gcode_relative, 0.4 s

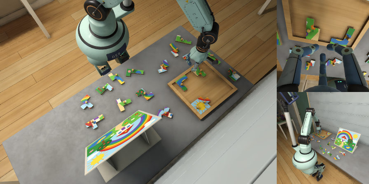R 436 256 97, 0 -1 -100, -34 -94 1, 26, tips 0 -21 147, 18 10 146, -18 10 147. Base. Camera 681 -318 932, -34 25 -91, 63 78 -2

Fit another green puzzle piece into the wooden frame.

G91 G1 X0.0 Y0.0 Z0.0 A0.0 B0.0 C0.0 S25.8
M100 (base) 0.8 53.6 0.0
